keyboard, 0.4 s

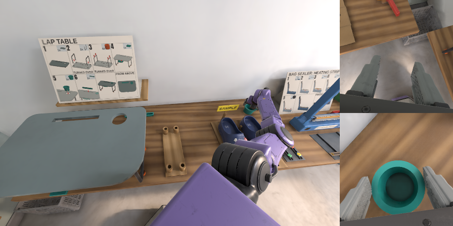R 597 619 651, 32 82 48, 83 0 -56, 81. L -542 277 -201, -52 82 22, 36 -1 93, 50. Base. Head -44 47. Camera 678, 0 73 68, 100 0 0

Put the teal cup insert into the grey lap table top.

R> a19 r38 w11 q6 x21
